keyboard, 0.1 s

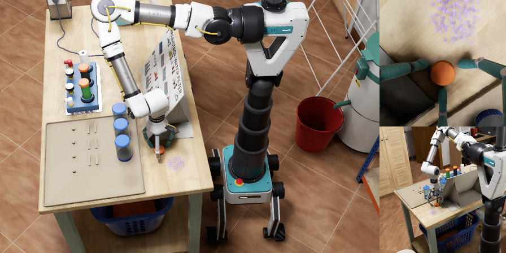R -109 1542 1106, 0 100 0, -87 0 -49, 57, tips 0 -35 199, 30 18 199, -30 18 199. Base. Camera 2414, 1 78 62, 100 -1 0

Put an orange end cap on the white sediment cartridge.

> x5 thumb 0 4 1 index -4 -2 1 middle 4 -2 1
